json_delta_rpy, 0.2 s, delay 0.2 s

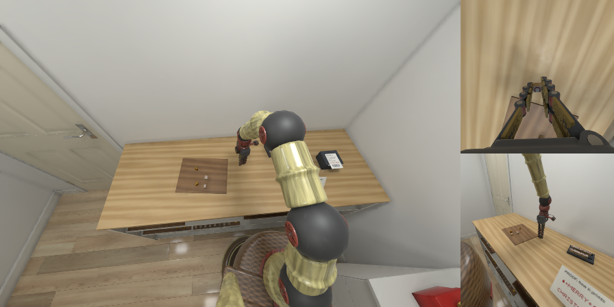R 577 281 933, -1 1 -100, -81 -59 0, 19. Base. Camera 47 215 1833, 53 14 -84, 26 -96 0

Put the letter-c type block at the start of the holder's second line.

{"arm": {"position": {"x": 34.5, "y": -44.9, "z": -1.2}, "rotation": {"roll": 0.1, "pitch": -0.3, "yaw": -0.3}, "grip": 0.10}}
